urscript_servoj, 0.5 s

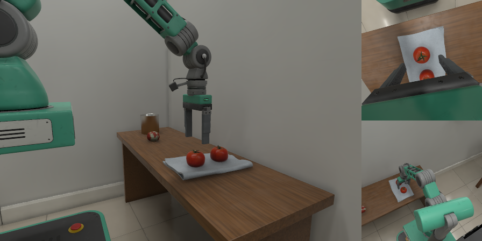R joints 2 22 31 82 0 44 -2, 554 -20 114, 0 0 -100, 0 100 0, 97. Torso joints 267. Camera 179 -619 288, 46 87 -17, 89 -47 -1
servoj([0.0407, 0.3922, 0.5392, 1.4351, -0.0005, 0.7709, -0.0394])
rq_move(29)
set_torso([0.267])

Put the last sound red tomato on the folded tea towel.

servoj([0.0390, 0.3475, 0.4458, 1.3740, 0.0001, 0.9713, -0.0380])
rq_move(0)
